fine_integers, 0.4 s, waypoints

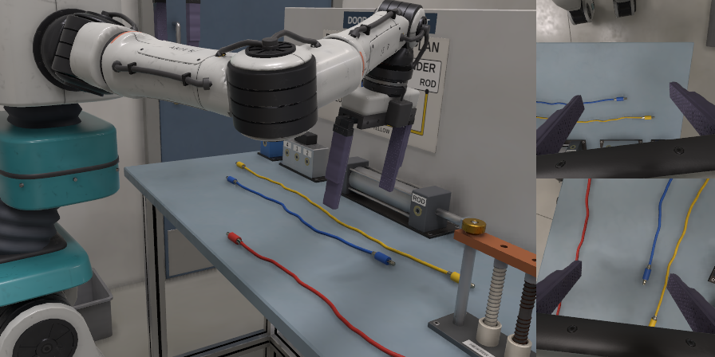R 396 -427 137, -2 15 -99, 100 6 -1, 128. L 359 100 311, 0 0 -100, 0 100 0, 128. Base. Camera -211 -951 404, 59 75 -30, 79 -62 3
39615,-42745,13733,-20778,-21964,-1475,12800,35940,9979,31144,-7,31407,-5,12800,0,0,0

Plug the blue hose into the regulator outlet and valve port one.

42332,-40915,12963,-21867,-21990,353,12800,35911,9976,31137,-11,31413,-13,12800,0,0,0
